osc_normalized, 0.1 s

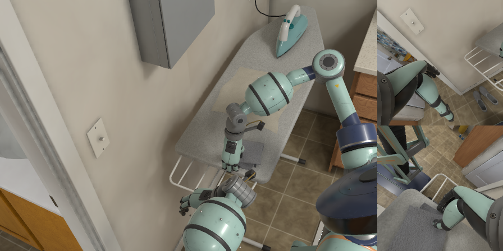R 460 -262 904, 2 -41 -91, -2 91 -41, 26, tips 15 26 124, 21 67 125, 4 67 126, -12 68 122. L 426 52 1061, 0 0 -100, -100 0 0, 96, tips 15 12 123, 21 -106 124, 4 -106 125, -13 -107 122. Camera 117 577 2097, 36 -57 -74, -89 -45 -8

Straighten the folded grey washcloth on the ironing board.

[-0.001, -0.007, 0.000, 0.000, 0.000, 0.000, 0.62, 0.000, 0.007, 0.000, 0.000, -0.007, 0.000, 0.000, -0.007, 0.000, 0.000, -0.007, 0.000, 0.000, 0.000, 0.000, 0.000, 0.000, 0.000, -1.00, 0.000, 0.000, 0.000, 0.000, 0.000, 0.000, 0.000, 0.000, 0.000, 0.000, 0.000, 0.000]
